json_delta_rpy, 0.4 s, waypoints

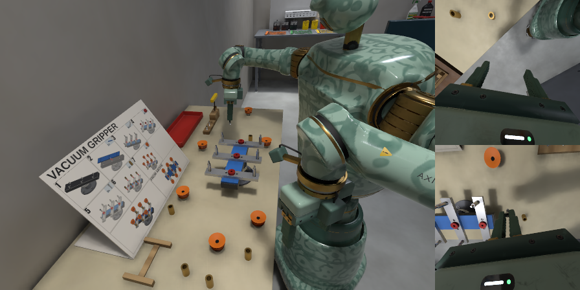R 385 -214 151, 7 0 -100, -23 -97 -2, 9. L 362 356 182, 0 -1 -100, -98 -22 0, 74. Base. Camera 545 597 566, -10 -83 -55, -98 17 -7

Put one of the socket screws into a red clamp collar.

{"right": {"position": {"x": -13.9, "y": 64.5, "z": 1.2}, "rotation": {"roll": -0.9, "pitch": -1.7, "yaw": 25.3}, "grip": 0.00}, "base": {"forward": 0.1, "left": -0.1, "turn_left": 0.0}}
